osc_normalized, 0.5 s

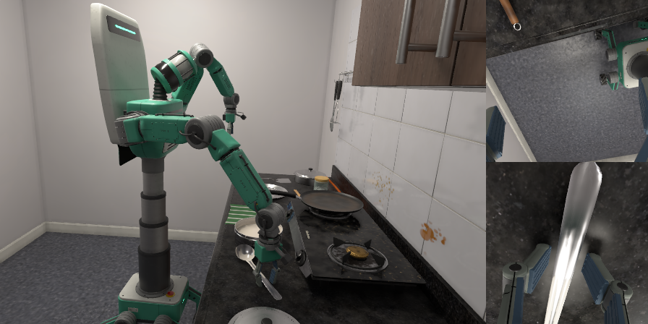R 567 -565 12, 0 0 -100, -88 -48 0, 35. L 323 438 310, 0 0 -100, 0 -100 0, 116. Base. Camera 535 -1476 612, -6 97 -23, 100 8 5

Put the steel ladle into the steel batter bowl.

[-0.002, 0.000, 0.032, -0.006, 0.001, 0.000, 1.00, 0.000, 0.000, 0.000, 0.000, 0.000, 0.000, -1.00, 0.000, 0.000, 0.000]
